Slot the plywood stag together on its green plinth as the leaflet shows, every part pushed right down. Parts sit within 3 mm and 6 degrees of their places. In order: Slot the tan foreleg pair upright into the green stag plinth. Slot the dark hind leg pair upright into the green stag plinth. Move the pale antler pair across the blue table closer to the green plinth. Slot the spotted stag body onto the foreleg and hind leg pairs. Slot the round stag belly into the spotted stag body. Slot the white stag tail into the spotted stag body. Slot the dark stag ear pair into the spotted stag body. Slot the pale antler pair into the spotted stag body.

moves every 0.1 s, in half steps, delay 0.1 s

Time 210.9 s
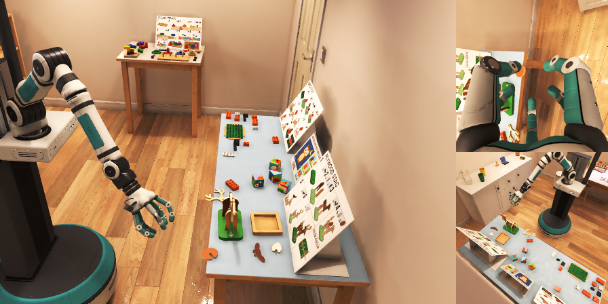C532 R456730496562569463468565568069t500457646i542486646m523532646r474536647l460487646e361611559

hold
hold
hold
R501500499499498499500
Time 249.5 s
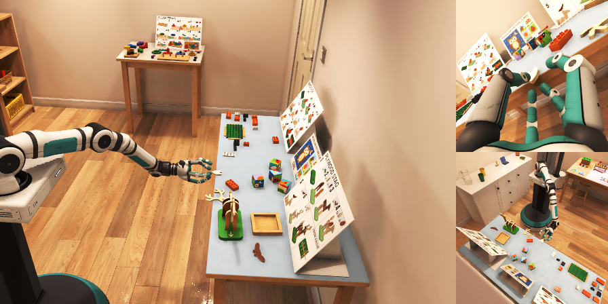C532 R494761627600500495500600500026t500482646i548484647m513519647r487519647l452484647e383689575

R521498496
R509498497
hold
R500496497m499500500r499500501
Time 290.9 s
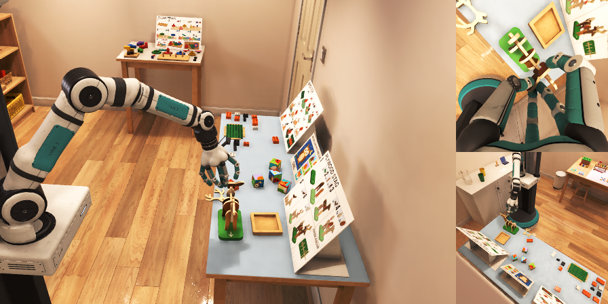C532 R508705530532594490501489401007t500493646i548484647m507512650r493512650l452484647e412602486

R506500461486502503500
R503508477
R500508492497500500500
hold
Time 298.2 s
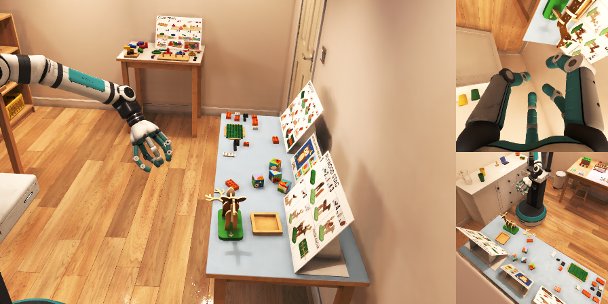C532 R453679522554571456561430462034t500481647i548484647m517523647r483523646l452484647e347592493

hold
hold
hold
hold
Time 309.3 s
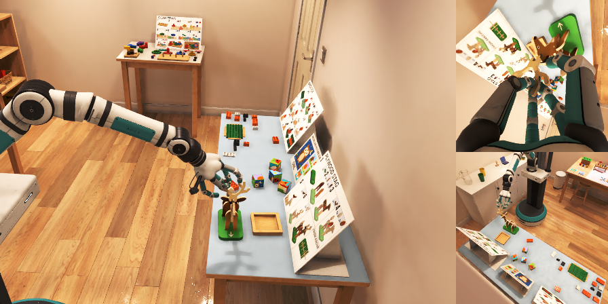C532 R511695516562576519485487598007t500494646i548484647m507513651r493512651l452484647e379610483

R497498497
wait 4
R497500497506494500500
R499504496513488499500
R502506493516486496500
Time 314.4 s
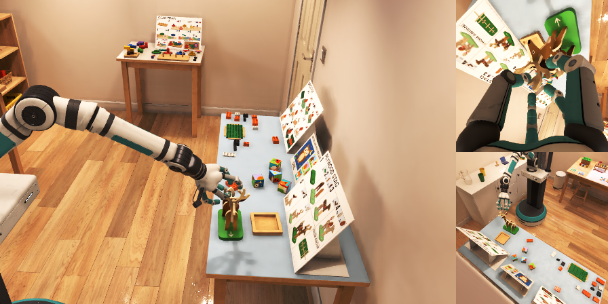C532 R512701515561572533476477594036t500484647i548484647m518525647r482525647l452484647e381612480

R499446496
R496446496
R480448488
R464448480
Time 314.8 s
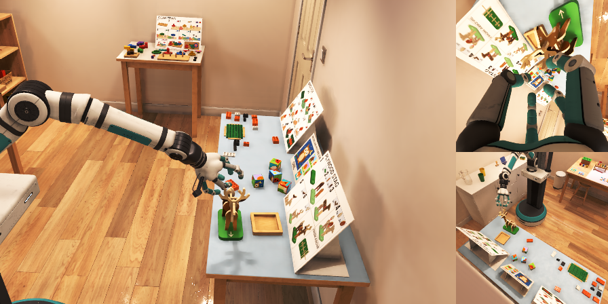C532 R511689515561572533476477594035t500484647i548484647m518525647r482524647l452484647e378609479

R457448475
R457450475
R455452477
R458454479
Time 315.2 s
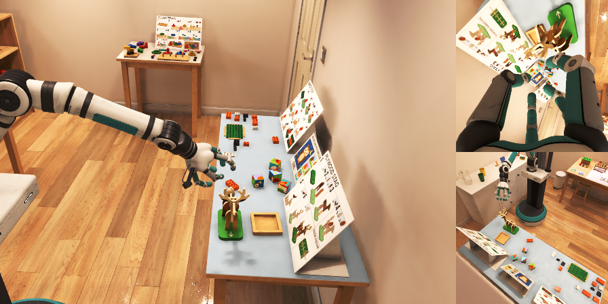C532 R502677509561572533476477594035t500484647i548484647m518525647r482524647l452484647e366599476

R473470487
hold
R500498497
hold
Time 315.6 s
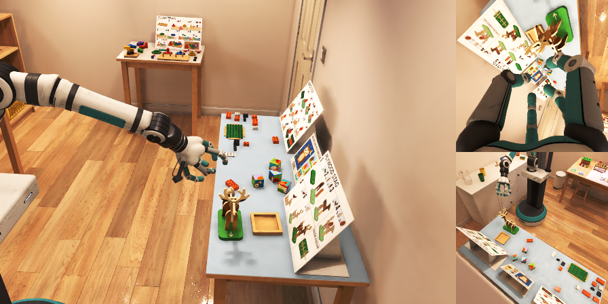C532 R498672507561572533476477594035t500484647i548484647m518525647r482524647l452484647e362597475

hold
hold
R497496497
R497496497
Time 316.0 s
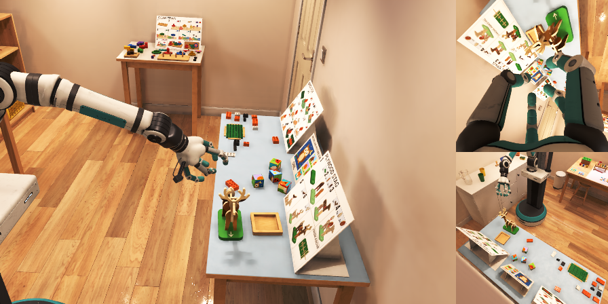C532 R498672507561572533476477594035t500484647i548484647m518525647r482524647l452484647e362597475

hold
hold
hold
hold
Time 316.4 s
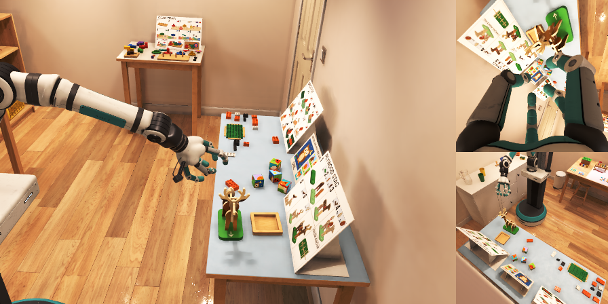C532 R498672507561572533476477594035t500484647i548484647m518525647r482524647l452484647e362596475

hold
hold
hold
hold
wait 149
done
